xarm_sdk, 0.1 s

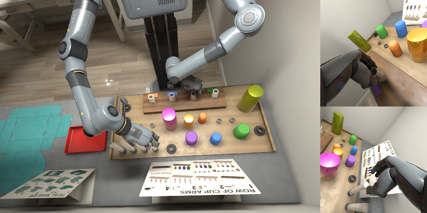R 652 -106 261, 0 1 -100, 49 87 1, 40, tips 17 19 123, 26 75 125, 6 75 125, -13 40 67. L 381 134 107, 0 0 -100, -35 -94 -1, 23, tips 19 -27 124, 25 -68 125, 6 -63 125, -14 -43 57. Base. Camera 848 23 948, -44 -9 -89, 9 99 -14
right.set_servo_cartesian([652.0, -106.1, 260.5, 179.6, -0.1, 150.5])
right.set_gripper_position(351)
right.move_thumb(17.0, 18.6, 123.3)
right.move_index(26.1, 74.8, 124.6)
right.move_middle(5.6, 74.9, 124.9)
right.move_ring(-13.1, 40.2, 67.0)
left.set_servo_cartesian([380.8, 133.9, 107.1, -179.7, -0.2, -20.6])
left.set_gripper_position(201)
left.move_thumb(19.5, -26.6, 123.6)
left.move_index(25.4, -68.1, 125.0)
left.move_middle(5.6, -63.5, 124.5)
left.move_ring(-13.6, -43.1, 56.5)
base.move(0.0, 0.0, 0.0)

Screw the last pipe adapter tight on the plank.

right.set_servo_cartesian([652.7, -106.4, 260.0, 179.6, -0.1, 150.5])
right.move_thumb(17.0, 18.3, 123.4)
right.move_index(26.1, 74.3, 124.8)
right.move_middle(5.6, 74.5, 124.4)
right.move_ring(-13.1, 40.2, 67.6)
left.set_servo_cartesian([383.3, 132.5, 106.8, -179.9, -0.4, -20.9])
left.set_gripper_position(220)
left.move_thumb(19.5, -25.7, 123.6)
left.move_index(25.4, -70.1, 125.0)
left.move_middle(5.6, -65.5, 124.5)
left.move_ring(-13.5, -43.2, 56.6)
